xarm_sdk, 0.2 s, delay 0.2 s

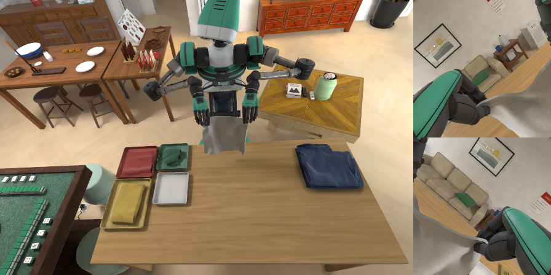R 515 -90 348, 43 10 -90, 88 19 44, 0, tips 15 37 125, 20 51 126, 4 49 127, -12 47 122, -28 49 110. L 514 102 348, 43 -9 -90, -88 19 -44, 0, tips 14 -37 125, 18 -53 126, 4 -50 126, -12 -47 122, -28 -49 109. Base. Camera 1199 -14 1108, -61 -8 -79, -1 100 -9
right.set_servo_cartesian([515.3, -90.0, 348.2, 154.0, -0.2, 102.4])
right.set_gripper_position(0)
right.move_thumb(14.6, 37.4, 125.3)
right.move_index(19.9, 50.9, 125.7)
right.move_middle(4.1, 48.5, 126.5)
right.move_ring(-12.2, 46.7, 121.6)
right.move_little(-27.7, 48.9, 109.6)
left.set_servo_cartesian([513.6, 101.6, 348.2, -153.9, 0.0, -102.0])
left.set_gripper_position(0)
left.move_thumb(14.0, -36.9, 125.0)
left.move_index(18.0, -53.2, 126.3)
left.move_middle(4.1, -50.3, 125.8)
left.move_ring(-12.4, -47.3, 121.8)
left.move_little(-27.7, -48.7, 109.3)
base.move(0.0, 0.0, 0.0)

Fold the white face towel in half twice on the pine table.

right.set_servo_cartesian([515.3, -90.0, 348.3, 154.0, -0.2, 102.4])
right.move_thumb(17.3, 62.2, 115.4)
right.move_index(19.8, 38.8, 121.3)
right.move_middle(4.5, 41.3, 122.7)
right.move_ring(-12.2, 47.4, 121.4)
right.move_little(-27.7, 49.7, 109.5)
left.set_servo_cartesian([513.5, 101.6, 348.2, -153.9, 0.0, -102.0])
left.move_thumb(17.6, -60.5, 115.5)
left.move_index(19.3, -37.1, 120.1)
left.move_middle(4.6, -44.0, 122.3)
left.move_ring(-12.4, -47.4, 121.8)
left.move_little(-27.1, -49.2, 109.2)
base.move(0.0, 0.1, 0.0)
